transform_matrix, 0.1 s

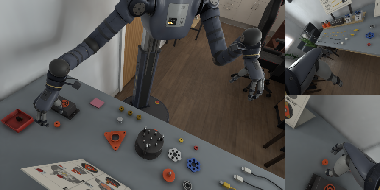R 366 -683 68, 0 0 -100, 65 -76 0, 63, tips 15 8 125, 24 86 126, 6 85 126, -10 40 66, -22 39 60. L 579 116 241, 0 0 -100, -100 0 0, 96, tips 15 12 123, 21 -106 124, 4 -106 125, -13 -107 122, -28 -104 102. Base. Camera 875 -556 675, -62 35 -70, 38 92 13
right matrix: 0.763 0.647 0.004 0.366 0.647 -0.763 -0.001 -0.683 0.002 0.004 -1.000 0.068; gripper: 0.063; thumb: 0.015 0.008 0.125; index: 0.024 0.086 0.126; middle: 0.006 0.085 0.126; ring: -0.010 0.040 0.066; little: -0.022 0.039 0.060
left matrix: 0.000 -1.000 -0.001 0.579 -1.000 0.000 0.000 0.116 0.000 0.001 -1.000 0.241; gripper: 0.096; thumb: 0.015 0.012 0.123; index: 0.021 -0.106 0.124; middle: 0.004 -0.106 0.125; ring: -0.013 -0.107 0.122; little: -0.028 -0.104 0.102
base: 0.000 0.000 0.000

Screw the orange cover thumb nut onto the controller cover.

right matrix: 0.763 0.647 0.004 0.366 0.647 -0.763 -0.001 -0.682 0.002 0.003 -1.000 0.056; gripper: 0.042; thumb: 0.015 0.019 0.125; index: 0.024 0.074 0.126; middle: 0.006 0.073 0.126; little: -0.021 0.039 0.060
left matrix: 0.000 -1.000 0.000 0.579 -1.000 0.000 0.000 0.116 0.000 0.000 -1.000 0.241
